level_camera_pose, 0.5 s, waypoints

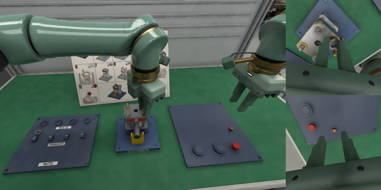R 294 288 284, 0 100 0, -8 0 100, 30. L 6 305 277, 0 100 0, 58 0 -82, 16. Base. Camera 430, 0 67 75, 100 0 0
R574572321500600500492500600030 L501576319500600500558500418016 B500500500

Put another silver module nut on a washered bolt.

R573572321500600500492500600030 L501577319500600500558500418000
